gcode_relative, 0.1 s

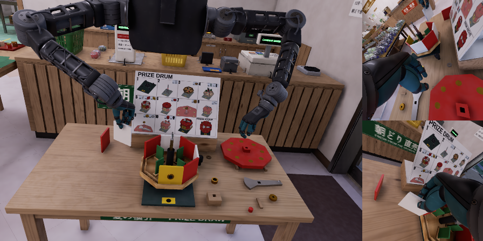R 326 -151 1006, -2 1 -100, -84 54 2, 3, tips 15 37 124, 24 55 125, 6 56 125, -11 43 56. L 282 388 972, 0 0 -100, -48 88 0, 16, tips 15 -31 124, 24 -62 125, 6 -62 125, -10 -40 66. Base. Camera 1208 -11 1516, -88 9 -47, 5 99 10

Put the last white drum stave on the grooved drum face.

T1 G91 G1 X4.9 Y7.2 Z-2.2 A-0.2 B0.3 C-6.3 S0.0
